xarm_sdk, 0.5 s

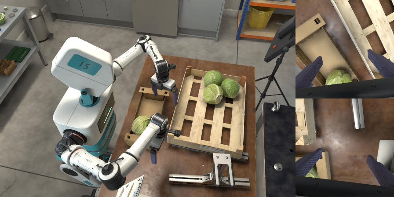R 432 -68 945, 0 0 -100, -13 -99 0, 128. L 387 265 943, 10 0 -100, 93 -35 9, 128. Base. Camera 593 -701 2170, -19 60 -78, 96 27 -4
right.set_servo_cartesian([432.2, -68.0, 945.2, -180.0, 0.2, -7.4])
right.set_gripper_position(849)
left.set_servo_cartesian([387.2, 264.6, 943.4, 174.7, -2.1, 69.4])
left.set_gripper_position(850)
base.move(0.0, 0.0, 0.0)

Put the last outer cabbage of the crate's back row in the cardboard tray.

right.set_gripper_position(850)
left.set_servo_cartesian([459.3, 364.8, 952.2, 169.5, -2.8, 87.4])
base.move(-0.2, 0.0, 0.0)
